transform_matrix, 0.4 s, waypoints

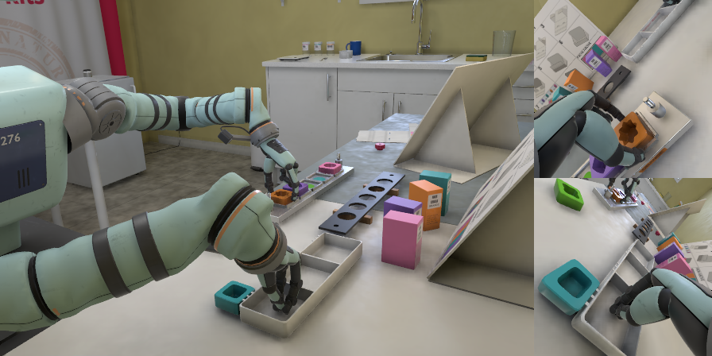R 597 114 14, 0 1 -100, 6 100 1, 0, tips 11 41 102, 18 37 104, 4 40 104. L 419 425 36, -1 -3 -100, -100 9 0, 30, tips 11 -10 104, 12 -68 105, 5 -38 52. Base. Camera 873 -328 384, -51 79 -33, 85 53 -5
right matrix: -0.998 0.062 0.003 0.597 0.062 0.998 0.006 0.114 -0.003 0.006 -1.000 0.014; gripper: 0.000; thumb: 0.011 0.041 0.102; index: 0.018 0.037 0.104; middle: 0.004 0.040 0.104
left matrix: -0.087 -0.996 -0.008 0.419 -0.996 0.087 -0.031 0.425 0.032 0.005 -0.999 0.036; gripper: 0.030; thumb: 0.011 -0.010 0.104; index: 0.012 -0.068 0.105; middle: 0.005 -0.038 0.052
base: 0.000 0.000 0.000

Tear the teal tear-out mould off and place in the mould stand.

right matrix: -0.998 0.063 0.001 0.598 0.063 0.998 -0.001 0.113 -0.001 -0.001 -1.000 0.009; thumb: 0.017 0.062 0.090; index: 0.016 0.024 0.096; middle: 0.005 0.033 0.100
left matrix: -0.181 -0.983 -0.011 0.428 -0.983 0.181 -0.031 0.405 0.033 0.005 -0.999 0.080; gripper: 0.034; thumb: 0.011 -0.008 0.104; index: 0.012 -0.070 0.105; middle: 0.005 -0.037 0.061
